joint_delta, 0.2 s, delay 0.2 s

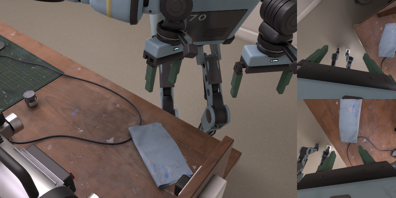R joints 150 45 -104 122 -80 91 -138, 444 -209 925, 10 -15 -98, 54 -82 18, 70. L joints 131 16 -85 93 -82 97 -102, 498 27 922, 0 0 -100, 0 -100 0, 110. Torso joints 309. Camera 1017 -307 1406, -73 8 -68, 11 99 0

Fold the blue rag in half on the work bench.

R501500501498502503498500
